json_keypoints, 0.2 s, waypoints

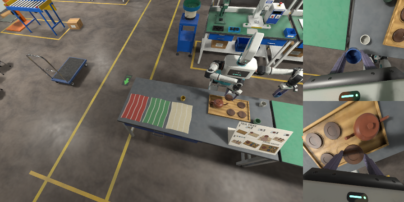R 417 -52 919, 0 0 -100, -56 -83 0, 82. L 314 402 978, 0 0 -100, 30 -95 0, 56. Base. Camera 1430 -566 2284, -48 -21 -85, -28 96 -8
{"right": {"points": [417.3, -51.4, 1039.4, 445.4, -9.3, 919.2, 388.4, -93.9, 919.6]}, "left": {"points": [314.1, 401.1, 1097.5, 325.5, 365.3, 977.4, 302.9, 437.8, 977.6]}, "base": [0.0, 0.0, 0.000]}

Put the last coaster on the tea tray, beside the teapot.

{"right": {"points": [421.3, -25.2, 1021.9, 445.5, 11.0, 902.1, 397.1, -60.7, 901.8]}, "left": {"points": [314.1, 401.3, 1097.7, 323.1, 373.0, 977.6, 305.3, 430.1, 977.7]}}
